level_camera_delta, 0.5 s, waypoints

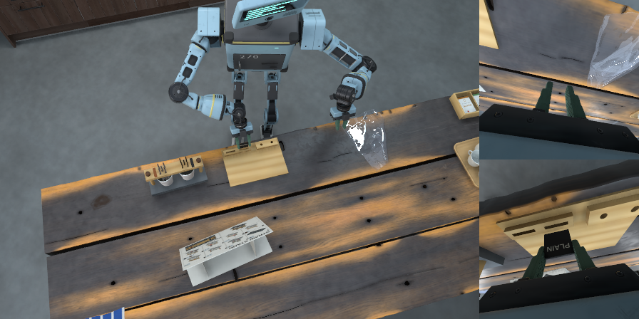R 25 1900 916, 13 86 -50, 97 0 25, 49. L 504 1738 938, 9 94 -33, 97 0 25, 26. Base. Camera 2741, 0 92 40, 100 0 0

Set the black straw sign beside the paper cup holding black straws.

R402488483500499500490 L500500500
